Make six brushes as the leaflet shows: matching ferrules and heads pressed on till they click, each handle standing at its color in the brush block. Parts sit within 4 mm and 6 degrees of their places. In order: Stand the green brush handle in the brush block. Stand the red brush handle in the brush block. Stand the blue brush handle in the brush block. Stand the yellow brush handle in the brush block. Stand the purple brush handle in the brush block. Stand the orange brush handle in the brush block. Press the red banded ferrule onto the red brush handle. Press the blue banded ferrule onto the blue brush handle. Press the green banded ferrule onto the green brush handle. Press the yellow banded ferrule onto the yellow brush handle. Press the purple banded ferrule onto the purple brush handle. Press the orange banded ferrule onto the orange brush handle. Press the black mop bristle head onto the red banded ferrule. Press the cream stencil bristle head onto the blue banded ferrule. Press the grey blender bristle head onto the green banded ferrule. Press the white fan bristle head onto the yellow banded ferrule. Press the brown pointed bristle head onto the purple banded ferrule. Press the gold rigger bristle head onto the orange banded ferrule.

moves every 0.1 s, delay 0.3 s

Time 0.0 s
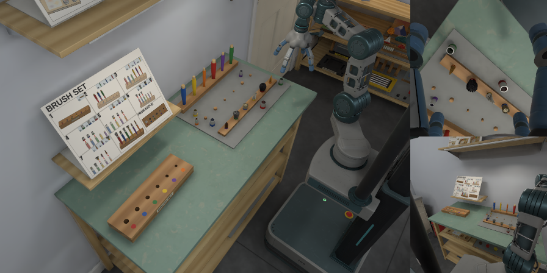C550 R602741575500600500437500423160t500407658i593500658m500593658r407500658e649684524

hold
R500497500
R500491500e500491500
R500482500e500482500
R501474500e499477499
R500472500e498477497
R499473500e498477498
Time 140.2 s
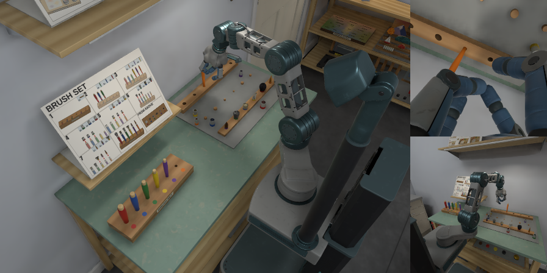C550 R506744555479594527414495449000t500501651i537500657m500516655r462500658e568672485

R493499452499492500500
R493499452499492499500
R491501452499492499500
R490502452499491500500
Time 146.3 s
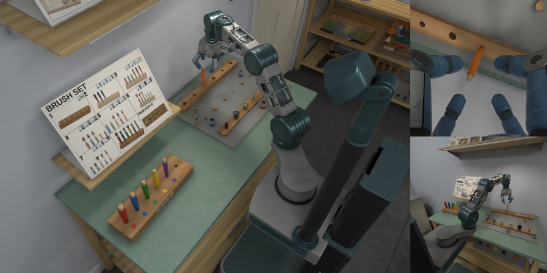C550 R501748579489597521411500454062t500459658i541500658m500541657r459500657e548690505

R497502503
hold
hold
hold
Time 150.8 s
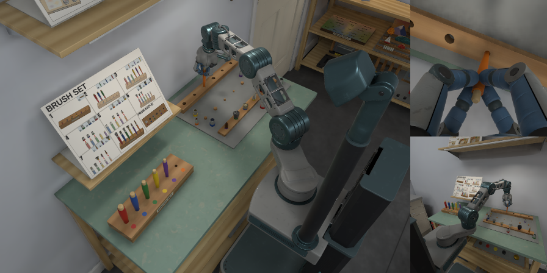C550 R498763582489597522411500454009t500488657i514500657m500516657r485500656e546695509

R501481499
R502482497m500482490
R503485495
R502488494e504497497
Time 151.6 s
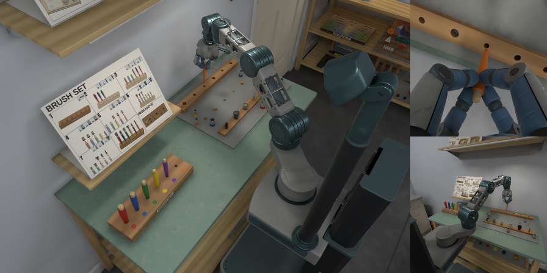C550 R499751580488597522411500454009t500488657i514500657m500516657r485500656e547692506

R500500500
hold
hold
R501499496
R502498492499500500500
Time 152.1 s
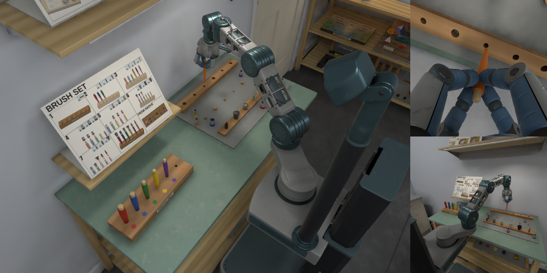C550 R500750580489597522411500454009t500488657i514500657m500516657r485500656e548691506

R504495485499499500500
R505494478499498499500
R507491468498497499500
R509490461498497499500t500512493r515500492
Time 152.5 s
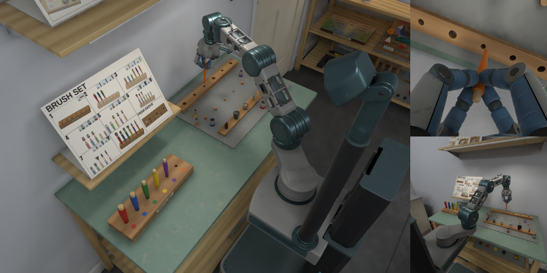C550 R500749576488597521412500453009t500488657i514500657m500516657r485500656e550688504

R510490458498497499500i483500490m500480488r516500491
R509491458498497499500t500514492i480500489m500478487r519500490
R504494458498496499500t500516491i478500487m500475485r521500488
R500497459498494499500i477500486m500474484r522500487
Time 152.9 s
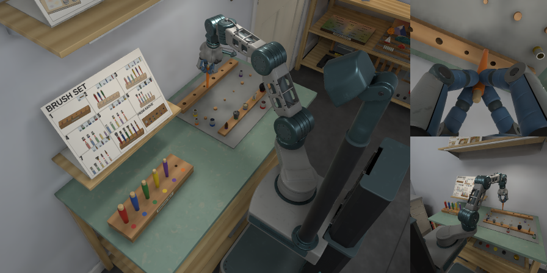C550 R504745561489598519414500449009t500488657i514500657m500516657r485500656e558678493

R497499457499493499500
R496500456499493500500
R496499455499493500500
R496499456499493499500
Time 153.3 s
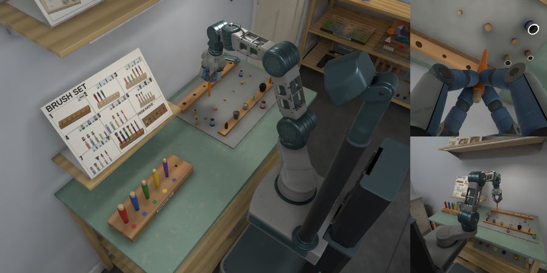C550 R505744543488598517418500443008t500488657i514500656m500515656r486500656e565672483

R495500456499493499500
R495500456499493500500
R496499457499493500500
R496499458499493500500
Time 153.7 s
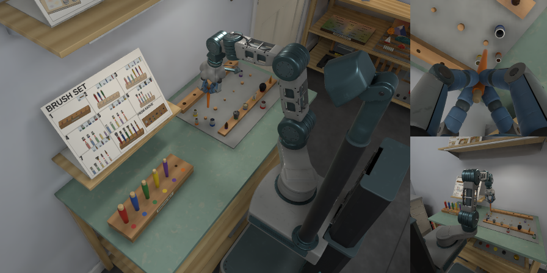C550 R503743524487598516424500435008t500488657i514500656m500515656r486500656e571668474

R495500458499493500500t500514492i480500488m500477486r519500489
R495500459500493500500t500516491i478500487m500475485r521500488
R492500459500492499500i477500486m500474484r522500487
R487500460499492499500t500514492i480500488m500477486r519500489
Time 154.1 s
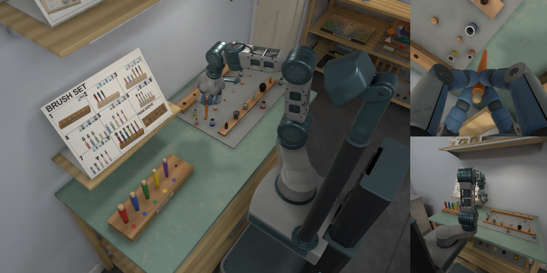C550 R501743505485598514431500427008t500488657i514500656m500515656r486500656e576667468

R481501463499491500500t500511494i485500491m500481489r514500492
R476502466499489500500
R473502467499488500500
R471502467500489500500
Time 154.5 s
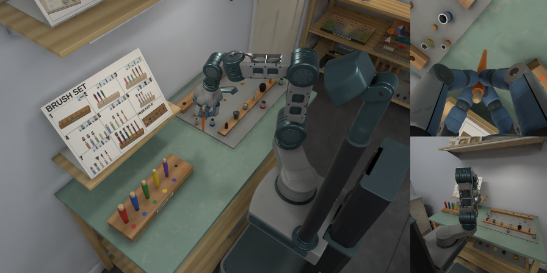C550 R496743488484598512441500420009t500488657i514500656m500516656r486500656e576666465

R472502467500489500500
R472502467500489500500
R472502467500489500500
R472503467500489500500
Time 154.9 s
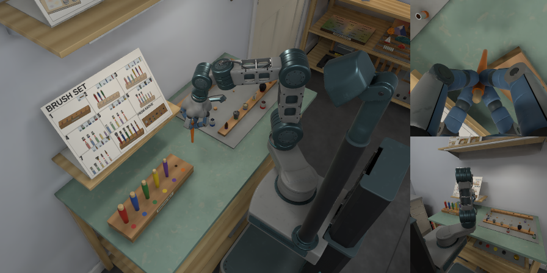C550 R484744474482598509455500411009t500488657i514500656m500516657r486500656e566667463

R476508472499491501500
R482514479499493501500e482506497
R489517487t500513493i482500490m500479487r517500490
R494518494t500515492i480500488m500476485r520500489
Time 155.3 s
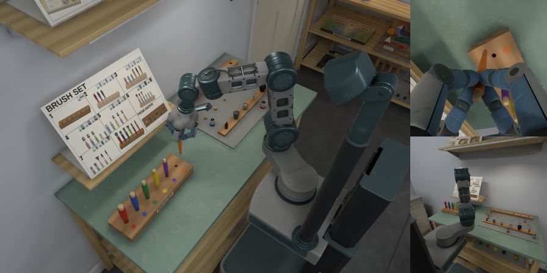C550 R473746460482598506469500405009t500488657i514500656m500516657r486500656e555668460

R496514497t500516490i477500486m500474483r522500487
R498509498t500512494i484500491m500481489r515500492
Rt500511494i485500492r514500492
hold
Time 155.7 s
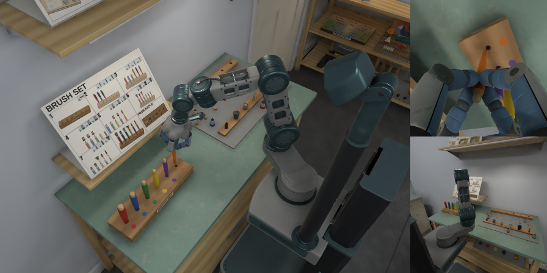C550 R469753456481598505472500404008t500488657i514500656m500515656r486500656e551669459

hold
hold
hold
R500501500
R500501500500500499500
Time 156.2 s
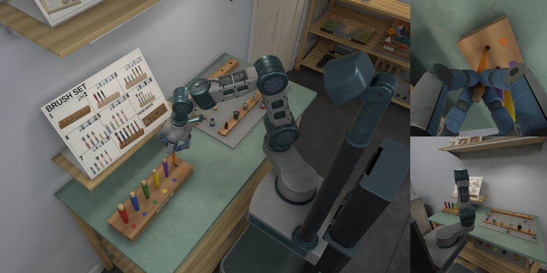C550 R469754456481598505472500404009t500488657i514500657m500516656r486500656e550669459

R501502499500500498500
R501502499500500497500
R501501500
R501501500500500499500
hold
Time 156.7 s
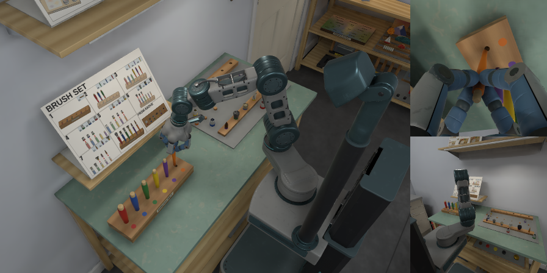C550 R470755456483598505472500404009t500488657i514500657m500516656r486500656e549670459

R500500500
hold
hold
hold
